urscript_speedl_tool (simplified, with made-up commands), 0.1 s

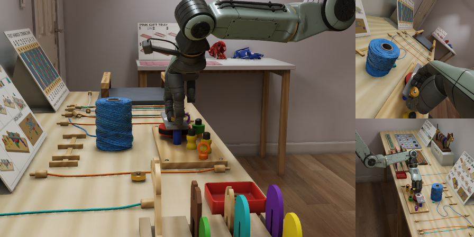R 0 235 1103, 1 100 0, -14 0 99, 36, tips 20 28 149, 31 84 149, 8 84 150, -13 49 79. Camera 318, 0 21 98, 100 -1 0

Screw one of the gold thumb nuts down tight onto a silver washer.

speedl(in_tool([-0.003, -0.005, 0.000, -0.01, 0.02, -1.59]), a=5)
rq_move(173)
set_thumb([0.000, 0.000, 0.000])
set_index([0.000, 0.000, 0.000])
set_middle([0.000, 0.000, 0.000])
set_ring([0.000, 0.000, 0.000])
